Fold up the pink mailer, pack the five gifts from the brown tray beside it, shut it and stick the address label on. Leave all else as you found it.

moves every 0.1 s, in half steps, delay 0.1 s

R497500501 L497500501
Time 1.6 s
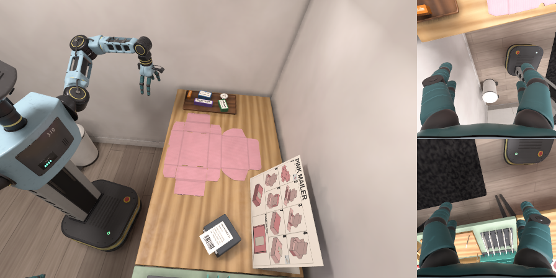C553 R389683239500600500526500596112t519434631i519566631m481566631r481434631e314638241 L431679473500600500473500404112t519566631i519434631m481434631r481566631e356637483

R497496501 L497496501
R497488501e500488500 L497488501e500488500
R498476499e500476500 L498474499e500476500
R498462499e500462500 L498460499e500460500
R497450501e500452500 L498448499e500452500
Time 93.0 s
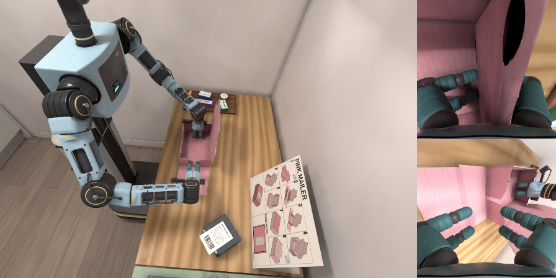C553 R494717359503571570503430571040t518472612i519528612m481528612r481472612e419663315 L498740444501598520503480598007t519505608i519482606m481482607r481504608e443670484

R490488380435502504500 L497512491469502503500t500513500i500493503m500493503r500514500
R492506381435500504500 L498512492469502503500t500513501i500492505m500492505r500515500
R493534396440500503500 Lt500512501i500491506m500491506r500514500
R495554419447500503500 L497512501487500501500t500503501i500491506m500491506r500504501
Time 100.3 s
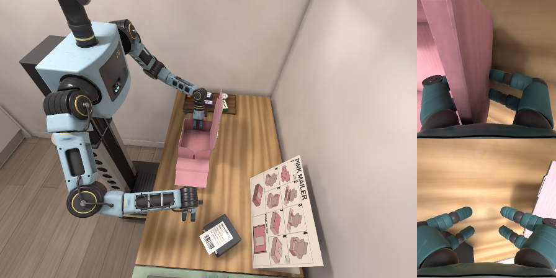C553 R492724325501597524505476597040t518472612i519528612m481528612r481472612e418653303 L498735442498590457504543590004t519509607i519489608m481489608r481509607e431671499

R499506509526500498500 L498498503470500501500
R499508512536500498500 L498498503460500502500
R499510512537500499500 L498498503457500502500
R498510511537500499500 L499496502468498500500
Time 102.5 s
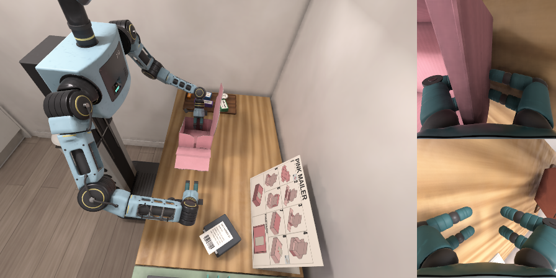C553 R493726342503574568503432574040t518472612i519528612m481528612r481472612e420661311 L498734441497577436503564577004t519509607i519489608m481489608r481509607e429671499

R503468609523500499500 L497498501513500499500
R503458599516500498500 L497498501527502499500
R502466569 L498500499540502498500
R499480538 L498500499543500498500
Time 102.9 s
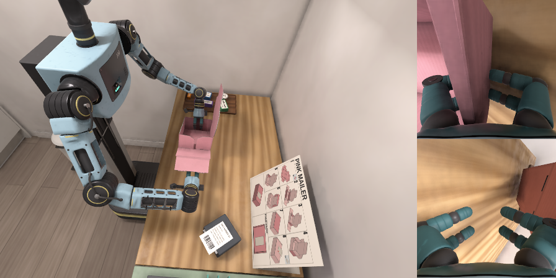C553 R494722360503563577503422563040t518472612i519528612m481528612r481472612e419665316 L498734442497580441503559580004t519509607i519489608m481489608r481509607e429671500

L498502499543500498500
L498506499541500497500
L498508499540500498500t500492494i500512491m500512489r500486488
L498510499538500497500
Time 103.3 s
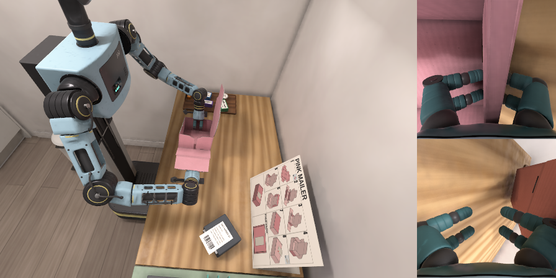C553 R494719365503562578503421562040t518472612i519528612m481528612r481472612e418665317 L498735442498593464504536593003t519510608i519491606m481491606r481510609e433670498

L498510499538500497500i500511493m500511491
L498510499538500497500
L500510500541500497500
L499512502543500498500t500490492i500510494m500511493r500485485
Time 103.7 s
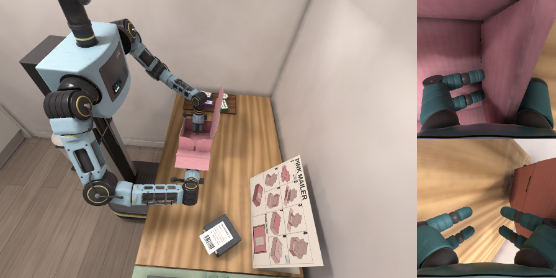C553 R494719365503562579503421562040t518472612i519528612m481528612r481472612e418665317 L498737442499599485504515599004t519511609i519491606m481491606r481510610e437670494

L499512502543500498500
L498514503544500499500
L498518503547500498500
L497520505544500499500t500490490i500510495m500510495r500485484
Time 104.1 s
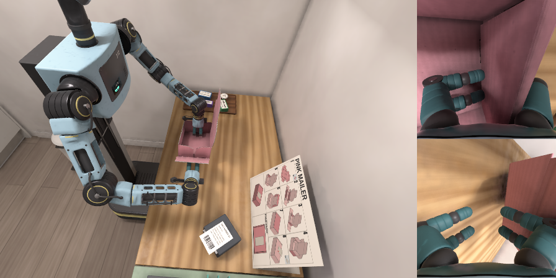C553 R494719364503562579503421562040t518472612i519528612m481528612r481472612e418665317 L498739442501600505504495600004t519511610i519491606m481490605r481510610e440670489

L498520506533500501500
Lt500490491i500511493m500511494r500485487
L498518511
Rm500501500
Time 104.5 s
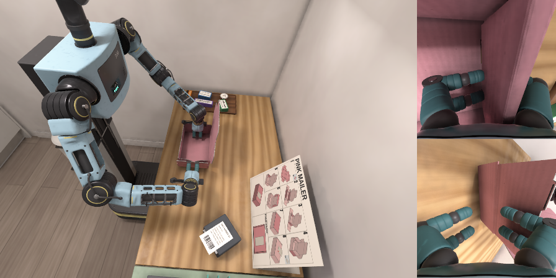C553 R494719364503562579503421562040t518472612i519528612m481528612r481472612e419665317 L498739442502597524504476597003t519510608i519491604m481491604r481510608e444670482

hold
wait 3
R503498507
hold
hold
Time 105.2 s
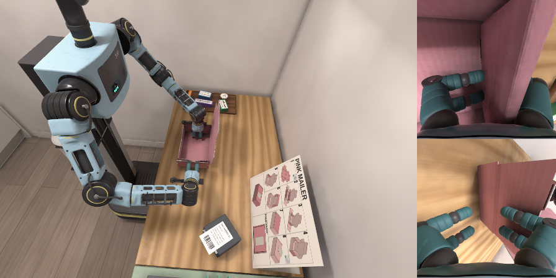C553 R494719364503562579503421562040t518472612i519528612m481528612r481472612e419665317 L498739442502597525505475597003t519510608i519491604m481491603r481510608e444670482

R502500504
hold
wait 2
R500502524
R500504546500502500500
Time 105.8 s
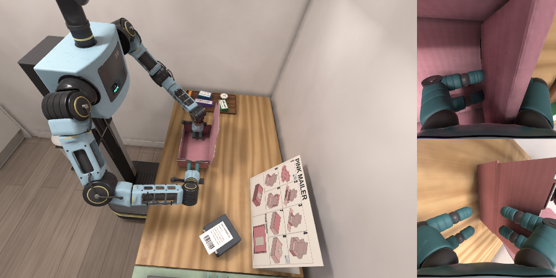C553 R494719364503562579503421562040t518472612i519528612m481528612r481472612e419665317 L498739442502597525504475597003t519510608i519491604m481491603r481510608e444670482

R499506565
R499506569
R498506571500502500500
R498508571497502501500
